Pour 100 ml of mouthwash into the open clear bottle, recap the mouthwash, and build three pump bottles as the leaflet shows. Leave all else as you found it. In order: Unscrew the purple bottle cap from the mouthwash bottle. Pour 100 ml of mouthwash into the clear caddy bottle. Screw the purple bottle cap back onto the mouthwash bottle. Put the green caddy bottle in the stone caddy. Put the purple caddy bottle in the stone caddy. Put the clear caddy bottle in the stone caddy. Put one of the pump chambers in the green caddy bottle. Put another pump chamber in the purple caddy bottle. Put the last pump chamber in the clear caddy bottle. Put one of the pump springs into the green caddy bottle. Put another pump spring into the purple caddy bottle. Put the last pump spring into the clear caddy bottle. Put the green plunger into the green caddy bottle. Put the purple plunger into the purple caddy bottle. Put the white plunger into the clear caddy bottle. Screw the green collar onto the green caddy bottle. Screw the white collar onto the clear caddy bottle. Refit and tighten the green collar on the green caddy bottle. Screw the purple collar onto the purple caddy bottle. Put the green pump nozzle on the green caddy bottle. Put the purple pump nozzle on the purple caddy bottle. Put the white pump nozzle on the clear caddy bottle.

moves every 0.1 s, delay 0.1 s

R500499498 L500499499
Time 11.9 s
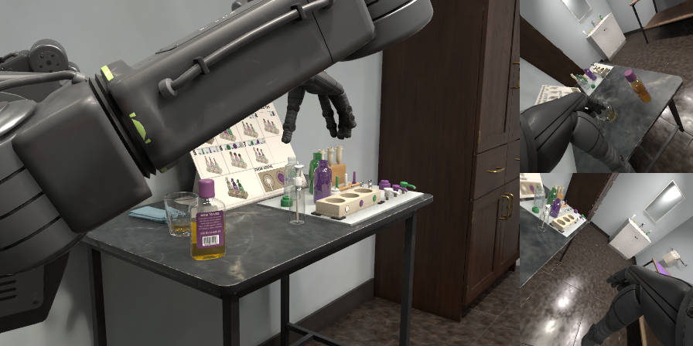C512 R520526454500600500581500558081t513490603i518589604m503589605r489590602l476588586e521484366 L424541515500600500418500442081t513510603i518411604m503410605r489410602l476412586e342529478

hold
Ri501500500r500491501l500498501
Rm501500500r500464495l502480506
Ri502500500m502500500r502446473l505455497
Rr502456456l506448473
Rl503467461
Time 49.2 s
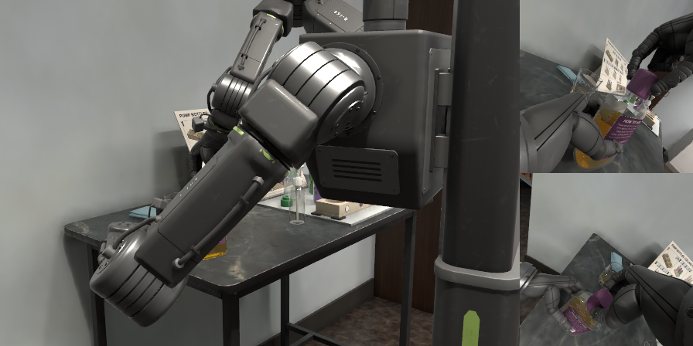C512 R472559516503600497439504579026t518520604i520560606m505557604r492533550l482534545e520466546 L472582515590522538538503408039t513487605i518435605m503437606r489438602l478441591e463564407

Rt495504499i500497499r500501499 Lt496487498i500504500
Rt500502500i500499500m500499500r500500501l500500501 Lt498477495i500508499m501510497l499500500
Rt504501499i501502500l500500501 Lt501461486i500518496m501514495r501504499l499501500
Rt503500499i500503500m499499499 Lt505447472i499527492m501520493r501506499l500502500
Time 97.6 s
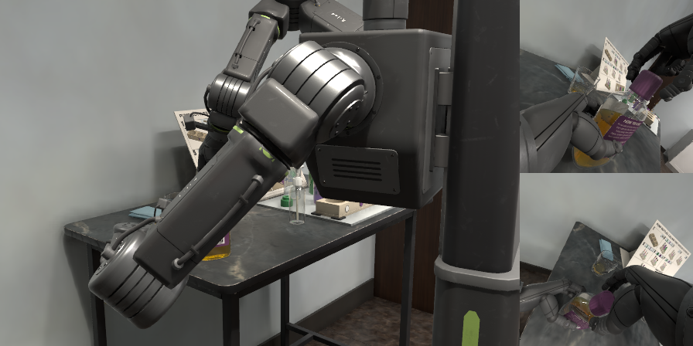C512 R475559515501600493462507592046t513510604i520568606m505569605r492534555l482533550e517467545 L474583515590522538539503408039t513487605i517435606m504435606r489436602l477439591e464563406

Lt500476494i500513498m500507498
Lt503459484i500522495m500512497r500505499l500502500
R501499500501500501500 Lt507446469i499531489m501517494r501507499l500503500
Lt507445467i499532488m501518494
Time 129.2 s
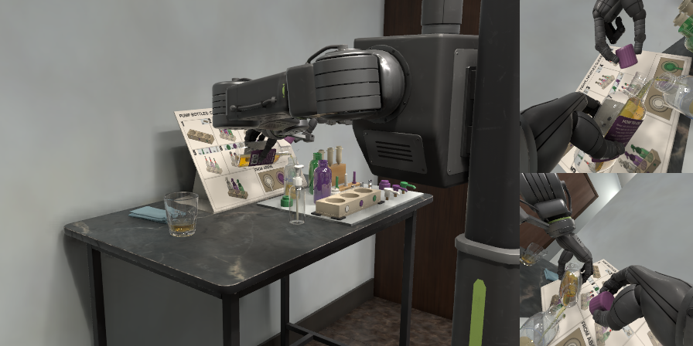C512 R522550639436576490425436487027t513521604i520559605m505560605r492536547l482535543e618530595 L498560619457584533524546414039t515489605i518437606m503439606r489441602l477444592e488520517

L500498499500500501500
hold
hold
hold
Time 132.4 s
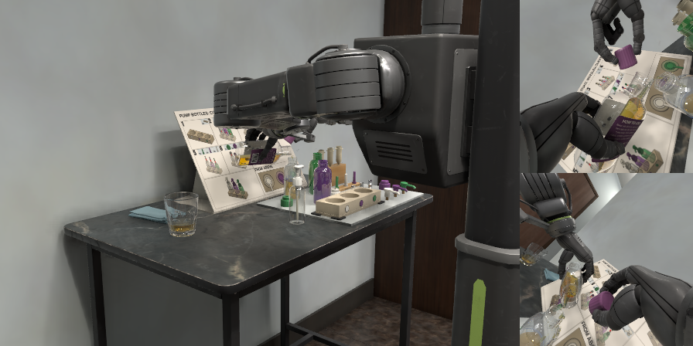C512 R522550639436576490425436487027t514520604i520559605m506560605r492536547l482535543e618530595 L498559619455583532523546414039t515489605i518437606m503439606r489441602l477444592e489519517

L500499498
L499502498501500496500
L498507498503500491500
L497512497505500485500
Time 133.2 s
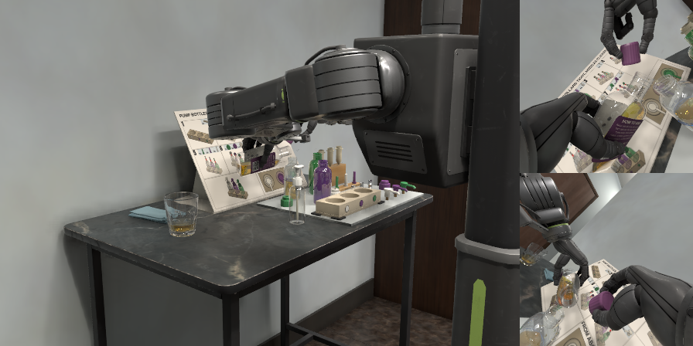C512 R522550639436576490425436487027t514520604i520559605m506560605r492536547l482535543e618530595 L498565619476589539534545418039t515489605i518437606m503439606r489441602l477444592e485525513

hold
hold
hold
L500499498500500499500
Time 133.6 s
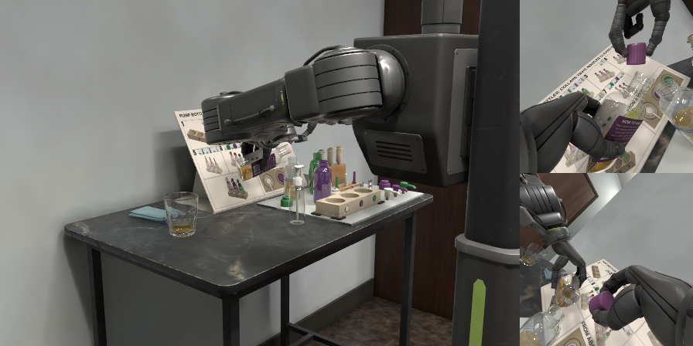C512 R522550639436576490425436487027t514520604i520559605m506560605r492536547l482535543e618530595 L498566619483589542537546419039t515489605i518437606m503439606r489441602l477444592e484526512

hold
hold
hold
hold
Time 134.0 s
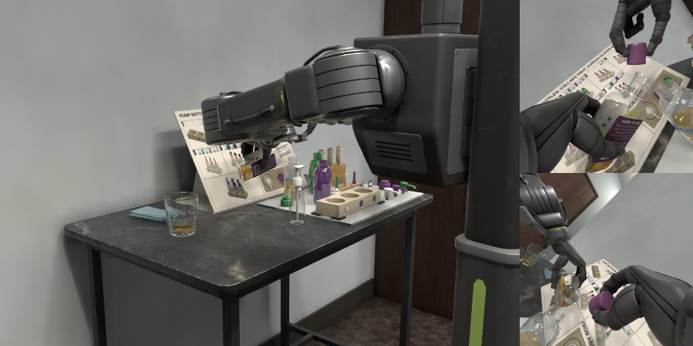C512 R522550639436576490425436487027t514520604i520559605m506560605r492536547l482535543e618530595 L498566619484589542538545419039t515489605i518437606m503439606r489441602l477444592e484526512

R507493504 L499488498501500498500
R515486510 L497480498502500495500
R523479517 L494479496504500489500t499472494m501507498
R528475519 L491485495506500483500
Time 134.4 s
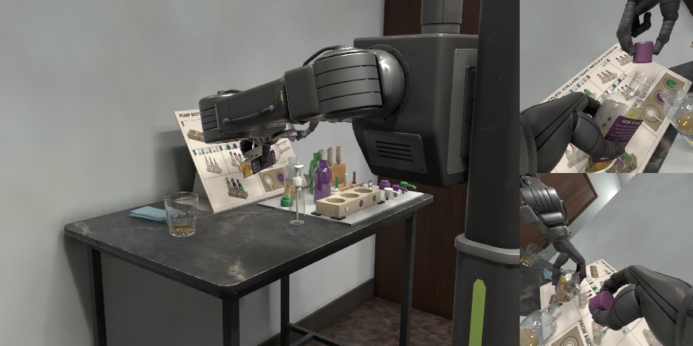C512 R526547642436576490425435487027t514520604i520559605m506560605r492536547l482535543e619528596 L497562619488589544540545420039t515489605i518437606m503439606r489441602l477444592e482525511

R527476519 L488492494507500479500
R522479515 L487495495508500477500
R514486509 L487496495508500477500e488509484
L487496494508500477500t500471493m500508498
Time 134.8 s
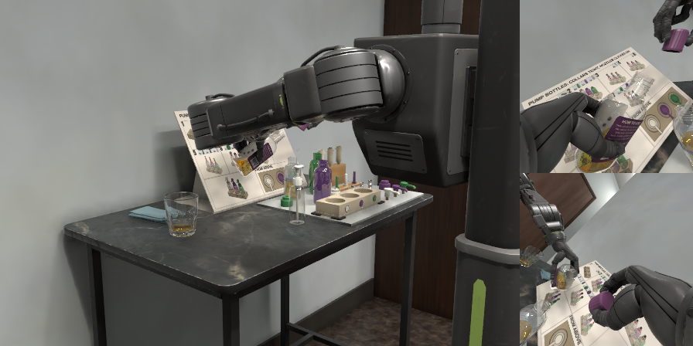C512 R533541648436576490425435487027t514520604i520559605m506560605r492536547l482535543e620525597 L494560618509586551550540423039t515489605i518437606m503439606r489440602l477444592e478528505

L487497494508500477500
L487497494508500476500
L487497494508500476500
L487497494508500476500
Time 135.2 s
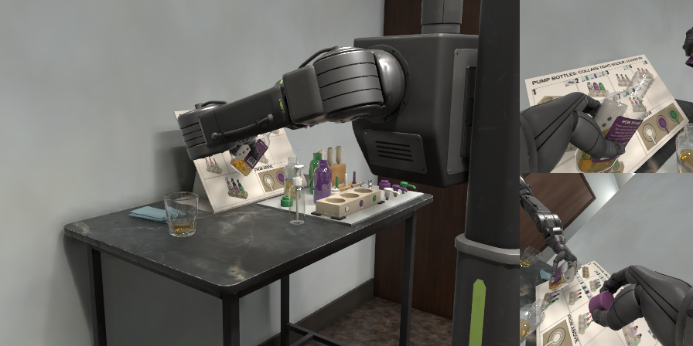C512 R534540648436576490425436487027t514520604i520559605m506560605r492536547l482535543e620524597 L491559617530576558560532427039t515489605i518437606m503439606r489440602l477444592e475531500

L488497494508500477500
L488498494508500477500
L488498494508500477500
L488498495508500476500
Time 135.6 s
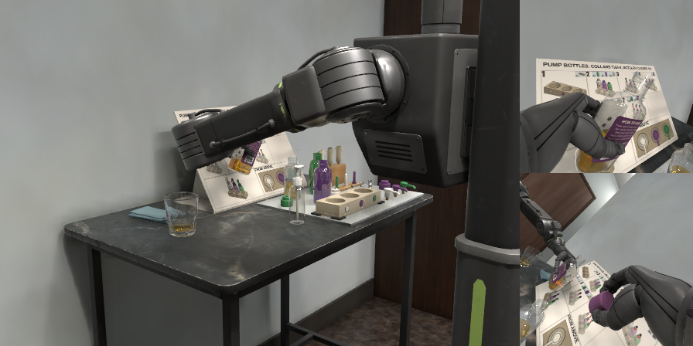C512 R534540648436576490425436487027t514520604i520559605m506560605r492536547l482535543e620524597 L488558615548560564567522429039t515489605i518437606m503439606r489440602l477444592e473535496

L488498495508500476500
L488499495508500477500
L490498495507500480500
L491498495506499484500
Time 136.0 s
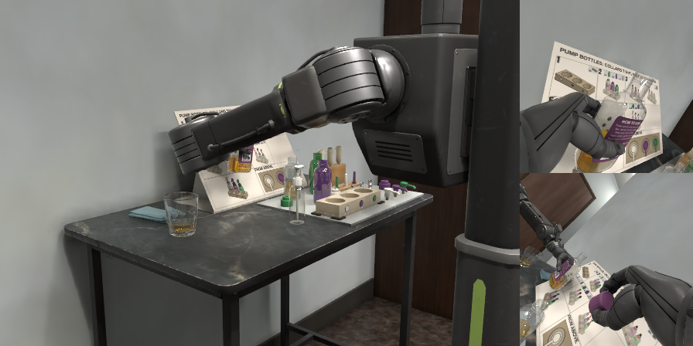C512 R534540648436576490425436487027t514520604i520559605m506560605r492536547l482535543e620524597 L485557615561540568571511430039t515489605i518437606m503439606r489440602l477444592e472535494

L494498496504499489500
hold
hold
hold
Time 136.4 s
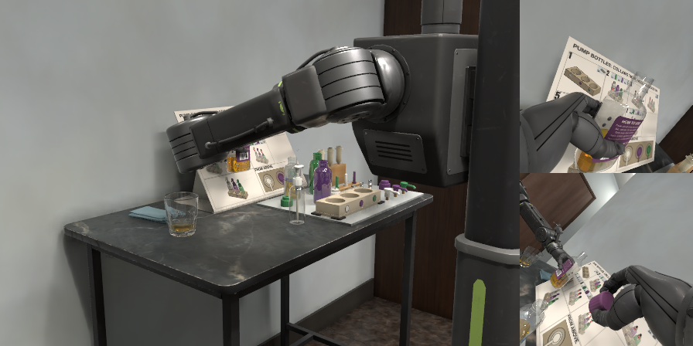C512 R534540648436576490425436487027t514520604i520559605m506560605r492536547l482535543e620524597 L483557614564532570572507431039t515489605i518437606m503439606r489440602l477444592e471535493

hold
hold
B501497500
B503495500
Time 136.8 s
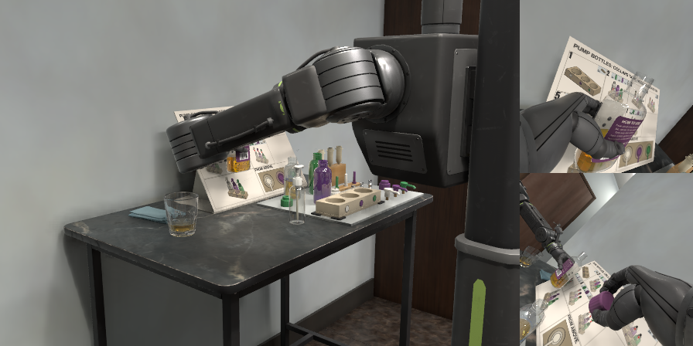C512 R534540649436577490425436487027t514520604i520559605m506560605r492536547l482535543e620524597 L483557614564532570572507431039t515489605i518437606m503439606r489440602l477444592e472535493

B502496500
R501500500 B501503506
B500515520
B500529537
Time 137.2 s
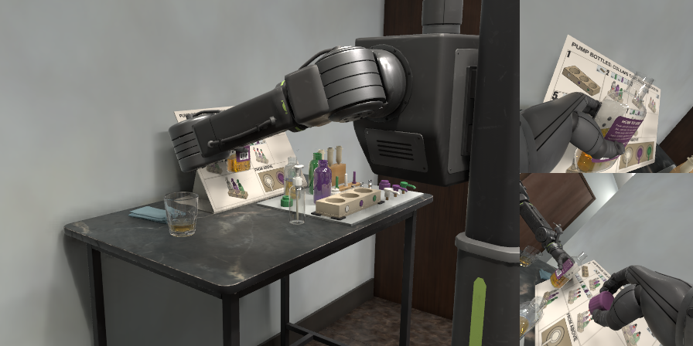C512 R530541648436576488425435486027t514520604i520559605m506560605r492536547l482535543e615524597 L479557612562532571574507433039t515489605i518437606m503439606r489440602l477444592e470535490

B499541552
B498549562
B497552566
B498551564
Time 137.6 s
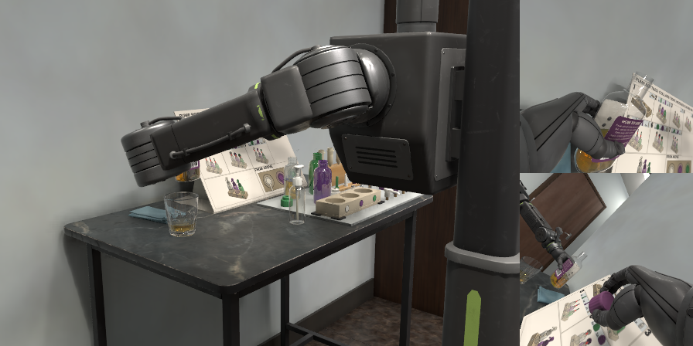C512 R485540621440577477428436473027t514520604i520559605m506560605r492536547l482535543e580524587 L441557577549532581584506447039t515489605i518437606m503439606r489440602l477444592e455535456

B498546558
B499537547
B499524531
B500510514
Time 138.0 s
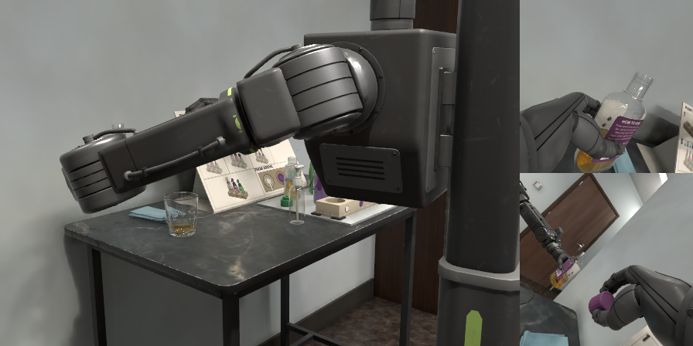C512 R454540594444577470433436463027t514520604i520559605m506560605r492536547l482535543e552524575 L417557544537531587591507459039t515489605i518437606m503439606r489440602l477444592e447535428

hold
hold
hold
hold
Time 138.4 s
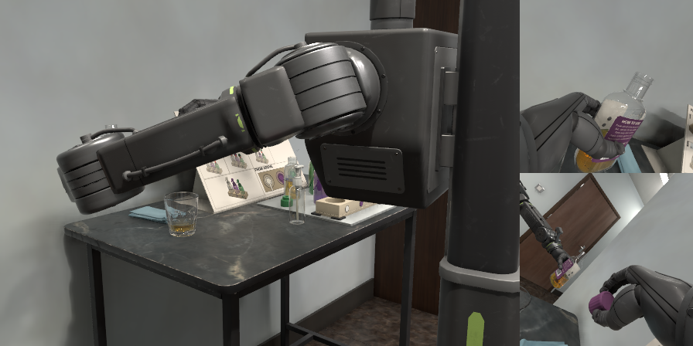C512 R454540595443576469433435463027t514520604i520559605m506560605r492536547l482535543e552524574 L417557545537532587591507459039t515489605i518437606m503439606r489440602l477444592e447535427

hold
Rt500512498m499493498
hold
hold
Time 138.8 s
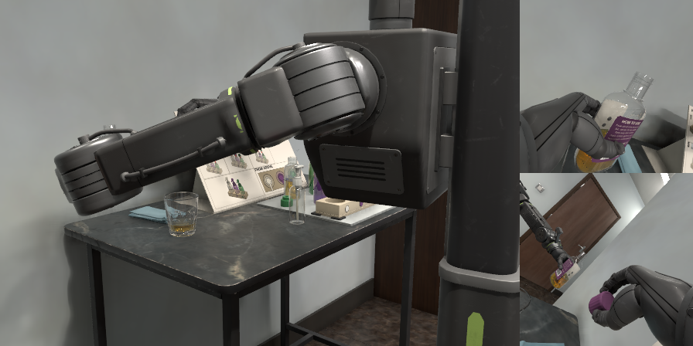C512 R454540594444576469433436463027t514520604i520559605m505560605r492536547l482535543e551524574 L417557545537532587591507459039t515489605i518437606m503439606r489440602l477444592e447535427

hold
hold
R503499490503495499500 L512501492500505500500
R505500482505490499500 L524505486500509500500
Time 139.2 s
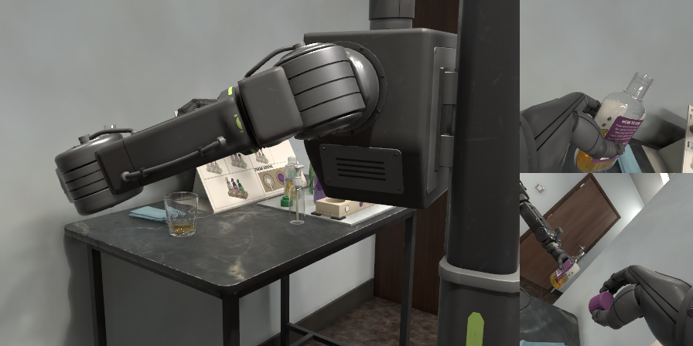C512 R454540594444577469433436462027t514520605i520559605m505560605r492536547l482535543e552524574 L418557544538532587591507458039t515489605i518437606m503439606r489440602l477444592e447534426

R507500472508484498500 L536509479500515500500
R508499466509481498500 L545513473500518500500
R508500463510478497500 L550515470500521500500
R509500462511477497500 L553517468500522499500
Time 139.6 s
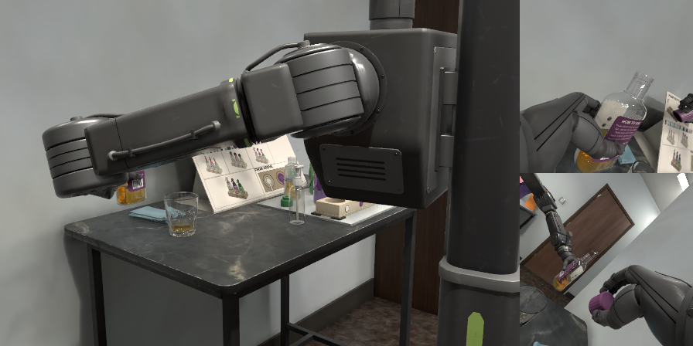C512 R456541585452581466441442444027t514520605i520559605m505560605r492536547l482535543e551523574 L431560538552532579582508443039t515489605i518437606m503439606r489440602l477444592e443527421

R509501462511477497500 L553517468500523499500
R509501462511477497500 L554516469499524499500
R509500462511477497500e490489499 L554516469499524500500
R509500461510477497500e490480501 L554516470499524500500
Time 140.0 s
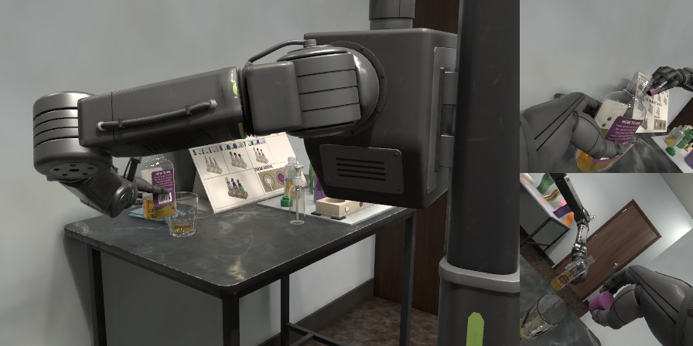C512 R459541573463586466456451424027t514520605i520559605m505560605r492536547l482535543e549522574 L448566528570532564566507425039t515489605i518437606m503439606r489440602l477444592e442520418

R509500461510477497500e493471501 L554516470500523500500
R509500461511478497500e492467501 L554516471500523500500
R509500462511478497500e488463500 L550515473500522500500
R510501462511478497500e486462497 L544516476500519500500e501497508
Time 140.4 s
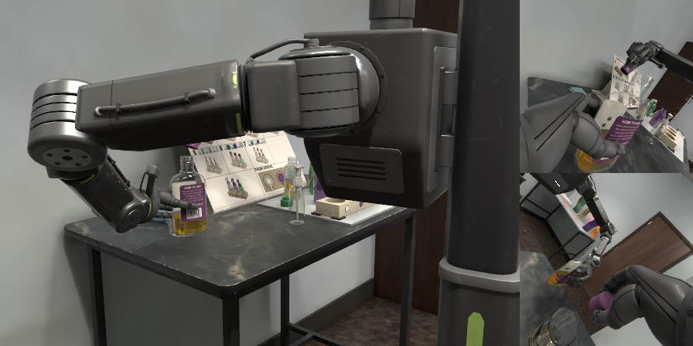C512 R462542561473591469476463410027t514520605i520559605m505560605r492536547l482535543e547512575 L466571519583532546546507411039t515489605i518437606m503439606r489440602l477444592e441517418

R510501462511477496500e484462494 L531519483500514500500e502506509
R510501462510477496500e482463492 L518520490e502510509
R510501462511477497500e480463489 L508516495
R509501462511478497500e479466487
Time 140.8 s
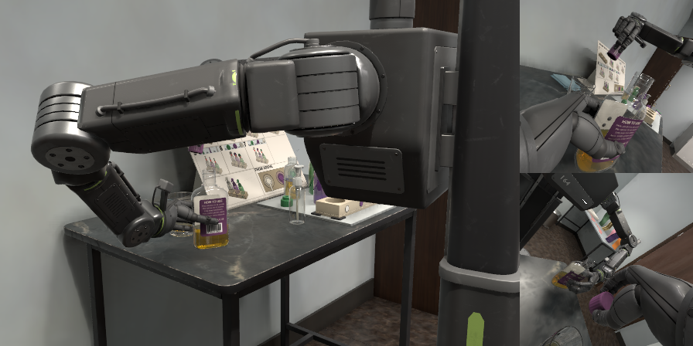C512 R465543549484595475499474403027t514520605i520559605m505560605r492536547l482535543e543500573 L473578515588532535535507407039t515489605i518437606m503439606r489440602l477444592e442520421

R510500462511478497500e478467485
R510500462511478497500e477467482
R510500462511478497500e476469480
R510501462511478497500e475472478
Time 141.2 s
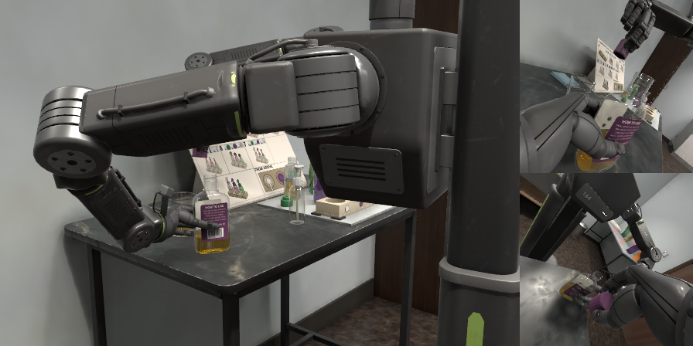C512 R469543537492598484522486403027t514520605i520558605m505560605r492536547l482535543e537489568 L474578515588532535535507406039t515489605i518437606m503439606r489440602l477444592e442520421

R510501461511478497500t500513496e475473476
R510501461511478497500e474475474
R510501461510477497500e473476471
R510501462510478497500e474478470
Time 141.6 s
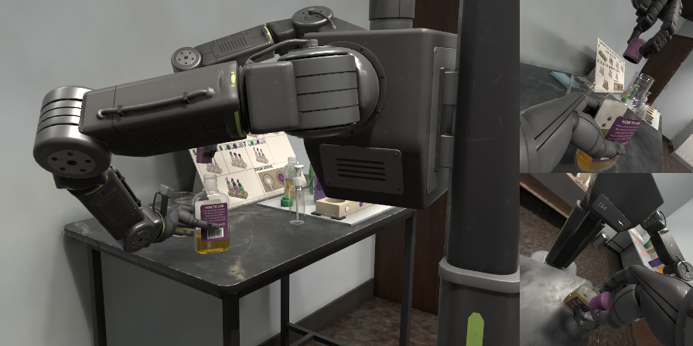C512 R472544525497600495545497411026t513520604i520558605m505560605r492536547l482535543e529480560 L473578515588532535535507406039t515489605i518437606m503439606r489440602l477444592e442520421

R509501466509481497500e477481471 Lt501472493l502502499
R508501472508484497500e481485474
R505500482505489498500
Lt500471493l500499500
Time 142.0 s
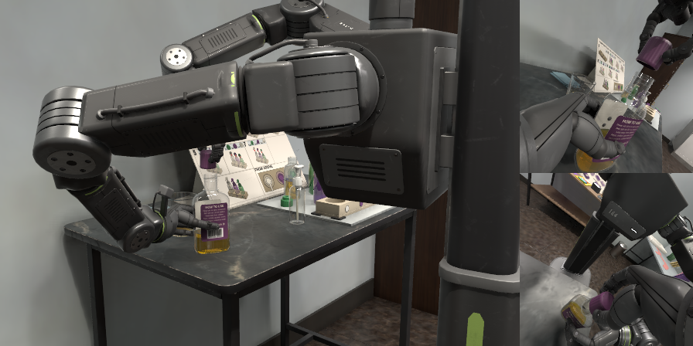C512 R474545516501600504561503421026t513521604i520558605m505560605r492536547l482535543e523474551 L473578514588532535535507406039t516489605i518437606m503439606r489441602l478445591e442520421

R502500497
hold
hold
hold
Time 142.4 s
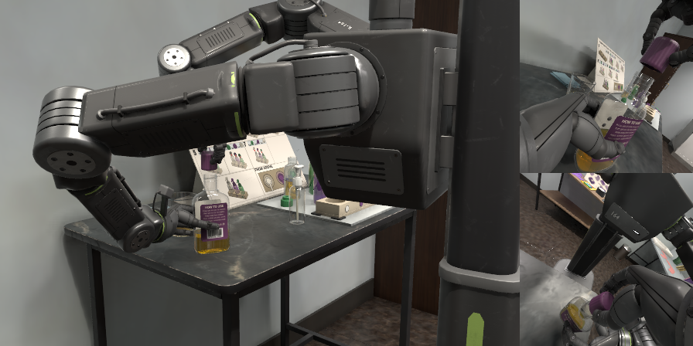C512 R475545515501600504563503423026t513521604i520558605m505560605r492536547l482535543e523474551 L473578515588532535535507406038t515489605i518437606m503439606r489440602l478443592e442520421

hold
hold
hold
R501500500
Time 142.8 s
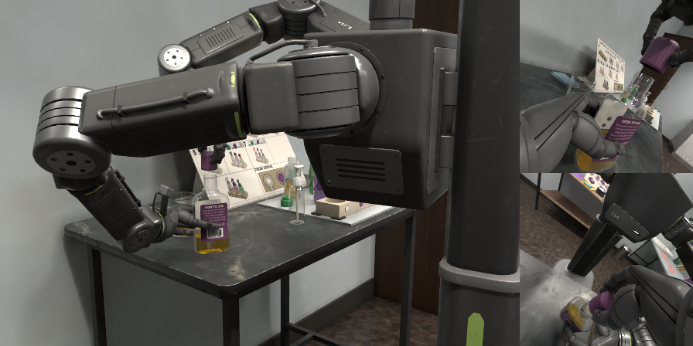C512 R475545515501600504563503422026t513521604i520558605m505560605r492536547l482535543e523474551 L473578514588532535535507406038t515489605i518437606m503439606r489440602l478443592e442520421

hold
hold
R502503501 L501504502502498500500
R502506501 L501509504504497500500
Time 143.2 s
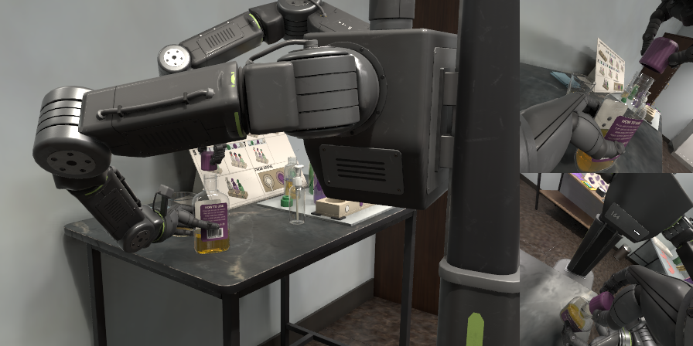C512 R475545515501600504563503422026t513521604i520558605m505560605r492536547l482535543e523474551 L473579515588532536535507407038t515489605i518437606m503439606r489440602l478443592e442521421

R502509502500500499500 L501512504505496500500
R501511502 L500510503
R501511502 L501507501
R502510501500500499500e496512504
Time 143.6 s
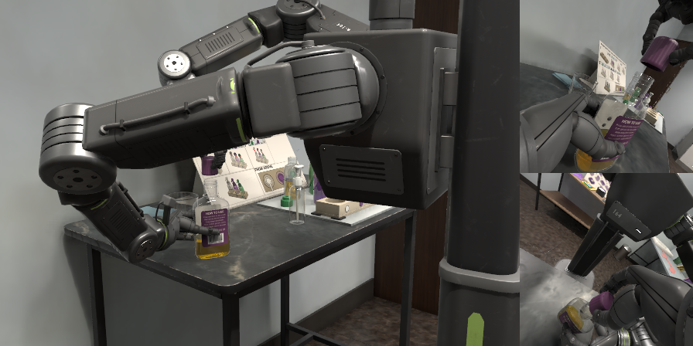C512 R475549516502600504563502422026t513521604i520558605m505560605r492536547l482535543e522477551 L473582516587530540538511408038t515489605i518437606m503439606r489440602l478443592e443526421

R502507500
hold
hold
hold
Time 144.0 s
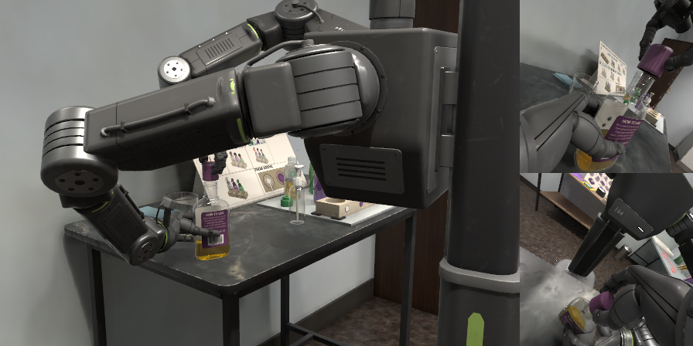C512 R475550516503600504563502422026t513521604i520558605m505560605r492536547l482535543e521479552 L473582516587530540538512408038t515489605i518437606m503439606r489440602l478443592e443526421

hold
R500501499500500498500e493494489
R498501499500500496500e488489480
R498502499e488492482
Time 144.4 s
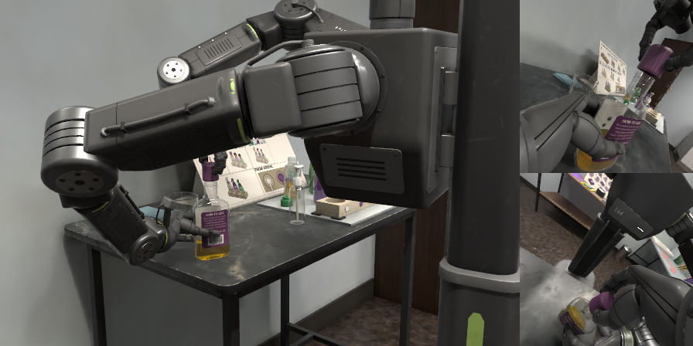C512 R475551516504600504563500422026t513521604i520558605m505560605r492536547l482535543e520477550 L473582516587530540538511408038t515489605i518437606m503439606r489440602l478443592e443527421

R498503499e493499491
R500504500e496505499 Lm500508497l499500500
R501505501e499507503 L501500500
R502504501e499507504
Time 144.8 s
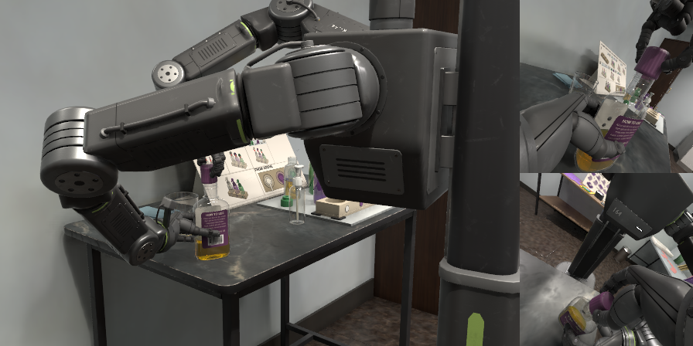C512 R474552516506600504563499422026t513521604i520558605m505560605r492536547l482535543e518477548 L473582516587530540538512408038t515489605i518437606m503439606r489440602l477443592e443527421

R502504500e499507504 Lt501469492i499516496m500509497l500501500
Lt501467491i499517496
Lt501466491m500510497
hold
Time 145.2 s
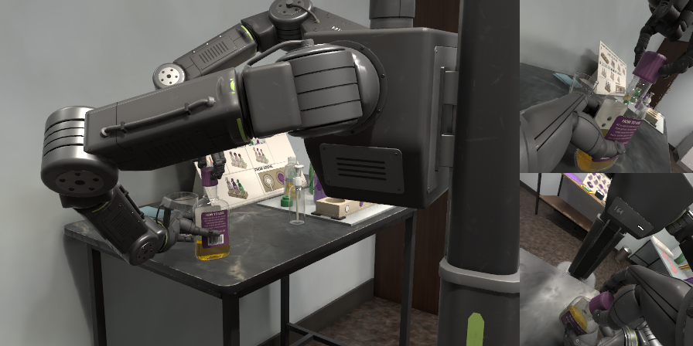C512 R474553516506600504563499422026t513521604i520558605m505560605r492536547l482535543e518478549 L473582516587530540538512408038t515489605i518437606m503439606r489440602l477443592e444526421

hold
R501506500499500501500e500510505
R502513501e501517510 Lt500468491m500509497
R502515501497500504500e504520514
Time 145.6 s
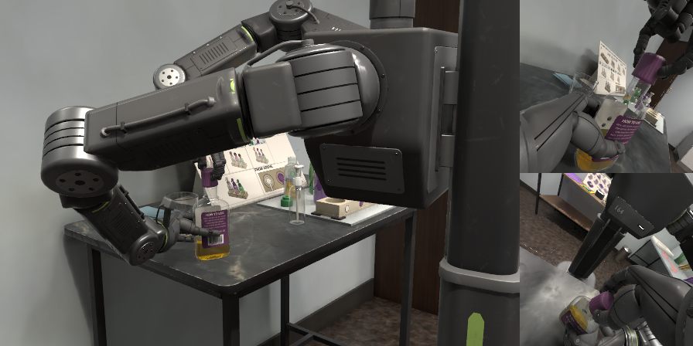C512 R475555516506600504563499422026t513521604i520558605m505560605r492536547l482535543e519480550 L473582516587530540538512408038t515488605i518437606m503439606r489440602l477443592e443527421

R503513501496502505500e508518517
R503508500496512505500e515517522
R502504500498524503500e522519527
R502502499499542502500e534522535
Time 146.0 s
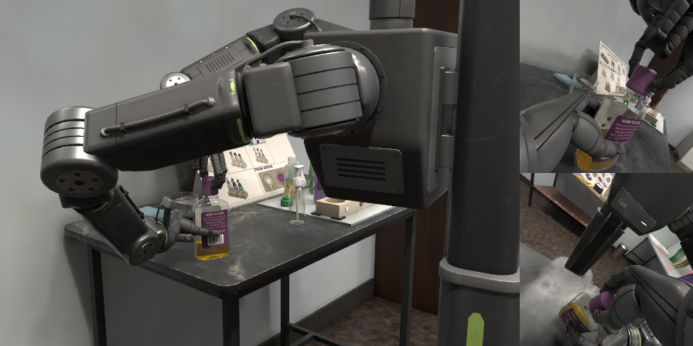C512 R475558516501600500555499416026t513520604i520558605m505560605r492536547l482535543e523486557 L473582516587530540538512408038t515488605i518437606m502439605r489440602l477443592e443527421

R501501499500556501500e545524539
R501501499500566500500e551519537
R500500498500571500500
R500500498499573501500
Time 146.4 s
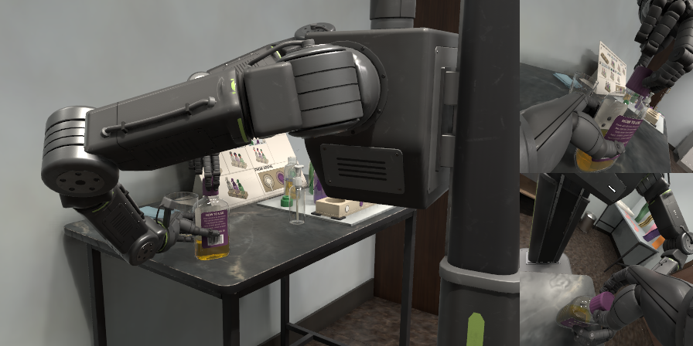C512 R475558516501600501492501400026t513520604i520558605m505560605r492536547l482535543e537491568 L473582516587530540538512408038t515488605i518437606m502439605r489440602l477443592e443527421

R499500497499571501500e529462501
R500500497498557501500
R500500496498542501500
R500500497499530501500
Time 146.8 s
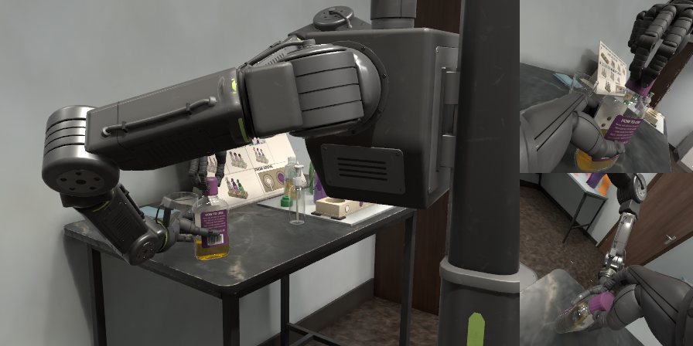C512 R475558515501600500431501428026t513520604i520558605m505560605r492536547l482535543e544478567 L473582516587530540538512408038t515488605i518437606m502438605r489440602l477443592e443526421

R500500499500525501500e486453466
R501500500500523500500e489466473
R502500499500522499500t502513498i498496499e498491493 Lt500467491m501510497l500501500
R502502498500531499500e507529521
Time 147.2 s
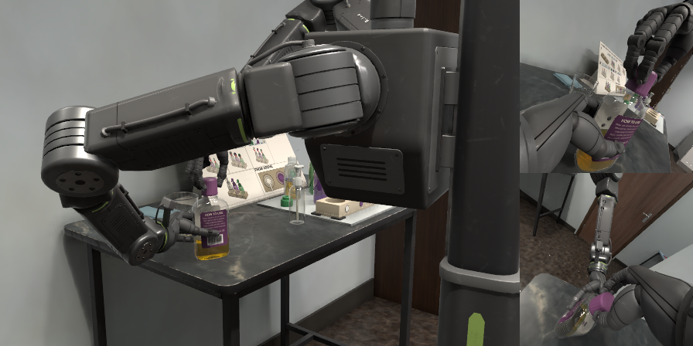C512 R475558515501600499414501448026t512520604i520557605m505560605r492536547l482535543e541466559 L473582516587530540538512408038t515488605i518437606m502438605r489440602l477443592e443527421

R499501499501547500500t502514497e505550531
R496500502501562501500
R495499503501571502500e473531501 Lt500469492i499516496m501509498
R496499502501574502500t504513497e457510481
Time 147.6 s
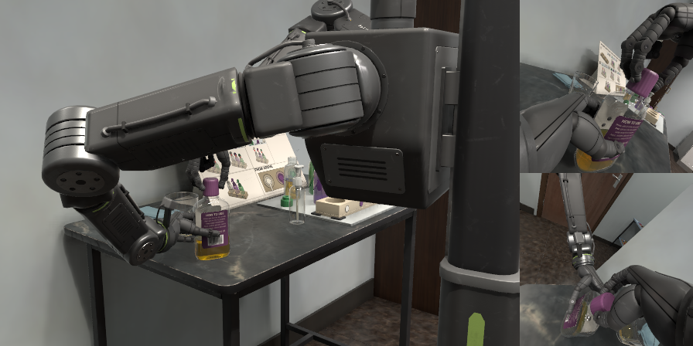C512 R475559515503600499400503503026t512520604i519558605m505560605r492536547l482535543e540479566 L473582516587530540538512408038t515488605i518437606m503438606r489440602l477443592e443527421

R497500500501573502500e446487458 Lt499470493i500516497
R498500500502559501500e453477455 Lt499471493
R499500500502537501500 Li500515497
R501500500502518500500 Lt498473494i499514497m500508498
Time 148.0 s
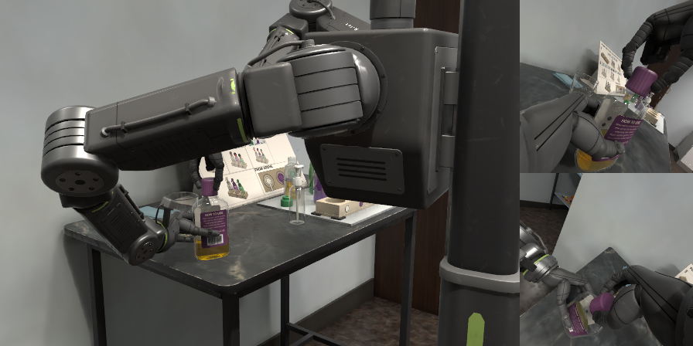C512 R473559515501600498424502565027t513520604i519558605m505560605r492536547l482535543e527475555 L473582516587530540538512408038t515488605i518437606m503438606r489440602l477443592e443526421

hold
hold
R501500500 Lt499472494i500515497
Rt502510498i500497499m500496499 Lt499470492i500516496m500509497
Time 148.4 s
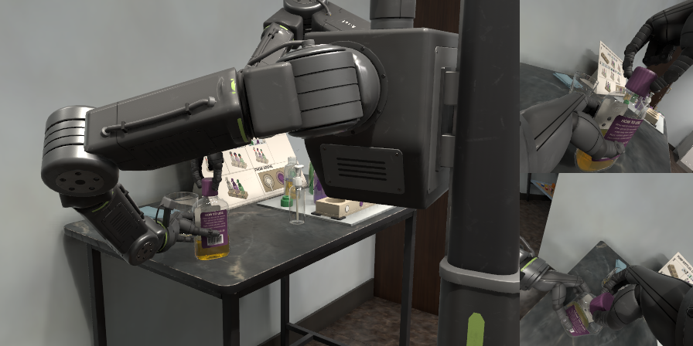C512 R474559515501600499428501569027t513520604i519558605m505560605r492536547l482535543e525474553 L473582516587530540538511408039t515489605i518437606m503438606r489440602l477443592e443526421

R501500500t501503500i500499500m500499500e499496496 Lt499468492i500517496
R502500500500499500500t500499500i500501500m500501500e500493495
R503500500500494500500t500499500i500501500m500501500e504494499 Lt499466490i499518495m501510497r501504499l500502500
R502500500500485500500t500498500i500502500m500502500 Lt500465490
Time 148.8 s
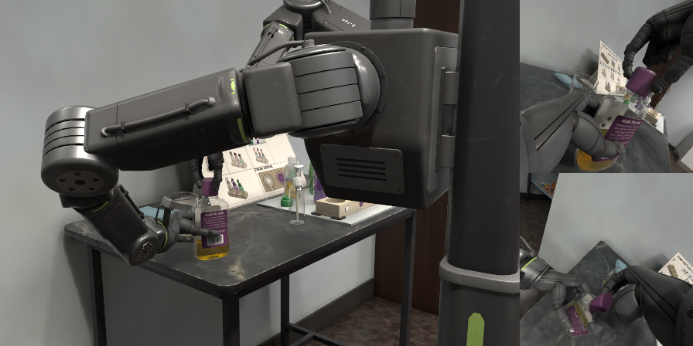C512 R474559515501600499427501568030t512518605i519559605m505561605r492536547l482535543e525472552 L473582516587530540538511408038t515488605i518437606m503439606r490440602l477443592e443526421

R501500500500468500500t500498500i500503500m500503500 Lt500466490
R501500500500452501500t500493500i500507500m500506500r500500501l500500501e534511532 Lt500465490
R502500500500441501500t500491499i500508500m500506500r500500503l500499503e544523542
R502500501500436501500t500494500i501506500r500499503l500498505e547531543
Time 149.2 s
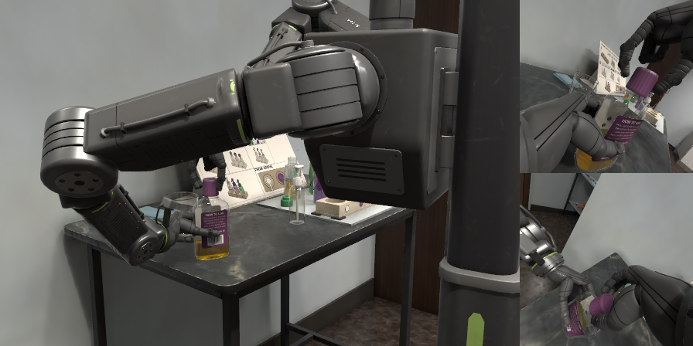C512 R474559515502600499405502531041t512512605i519565605m505566605r492536548l482535544e534474560 L473583516587530540538512408038t515488605i518437606m503439606r490440602l477444592e443527421

R502500501499435501500t500498500r500498505e544534538
R502500501499435501500r500499504l500500503e532521524 Lt499466491i499517496r500503499l501502500
R500498501498440502500r500500503l500500502e519512513
R498497500498446503500r500500502e512524513 Lt499467491m500509497
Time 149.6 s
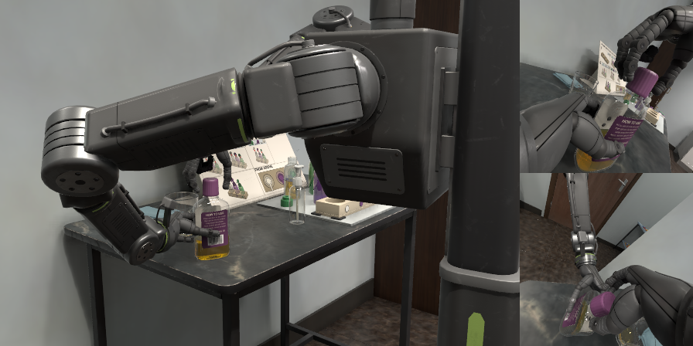C512 R475560515504600501408504461046t512510605i520568605m505568605r492534553l482533548e545482569 L473582516587530540538511408038t515489605i517437606m503439606r490440602l477444592e443526421

R497497500498447503500l500500501e506543515 Lt499468492i500516497
R498498500498444502500r500500501l501500501 Lt499469492m500509498r500502500
R500499500498439501500r500500501
R501499499497435501500 Lt499470493m501508498
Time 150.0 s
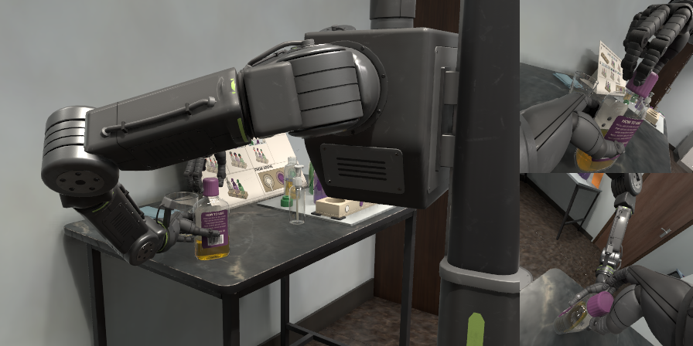C512 R474559516502600502446502416046t512510605i520568605m505568605r492534555l482533550e545495573 L473582516587530540538511408038t515489605i518437606m502439606r490440602l477444592e443526421

R501499498497434500500e465527488 Lt499472494i500514497
R501499498497434500500e457517481 Lt498473494m501507498
R501498498498434500500e451498473 Lt498475495i499513497m500507498
R501499497499433500500e447480464
